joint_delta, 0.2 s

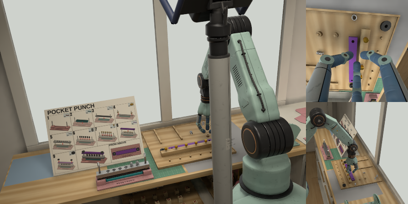R joints 13 29 110 2 37 -156, 457 -106 91, 0 0 -100, -78 62 0, 19, tips 0 -18 146, 15 8 147, -15 8 147. Torso joints 322. Base. Camera -601 646 787, 84 -38 -38, -44 -90 -7

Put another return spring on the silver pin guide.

R551521484498493458501t500500500i500500500m500500500 B500500500
